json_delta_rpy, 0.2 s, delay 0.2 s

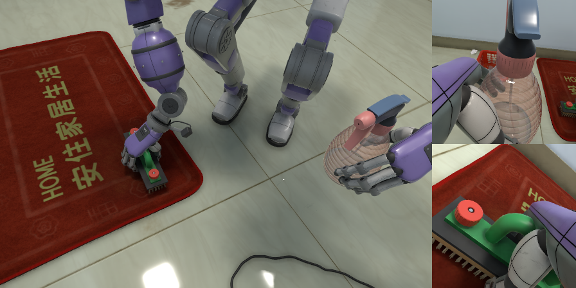R 361 -220 24, -1 -1 -100, 83 -56 0, 46, tips 16 10 124, 20 70 125, 4 70 124, -12 69 121. L 359 249 366, -18 -58 -79, -96 27 2, 81, tips 15 -1 124, 21 -96 125, 4 -97 125, -12 -91 122. Base. Camera 761 122 775, -59 -20 -78, -42 90 9

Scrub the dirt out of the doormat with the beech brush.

{"right": {"position": {"x": 34.2, "y": -24.1, "z": -0.1}, "grip": 0.32}, "left": {"grip": 0.69}}
